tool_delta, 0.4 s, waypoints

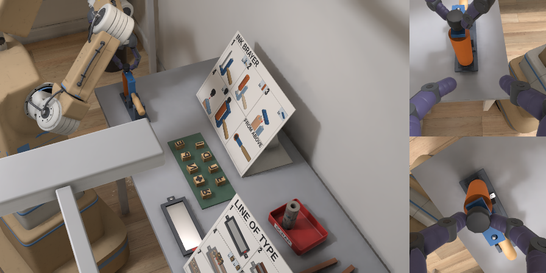R -237 1111 1347, 0 100 0, 99 0 -12, 21, tips 0 -19 145, 0 19 146. L -309 1100 1438, 28 71 -65, -92 0 -39, 46, tips 0 32 146, 0 -31 147. Base. Camera 1266, 3 74 68, 100 -4 0

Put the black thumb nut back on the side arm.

R501500500500500573485t500518493i500473488 L500500500500500500501t500500500i500500500 B500500500
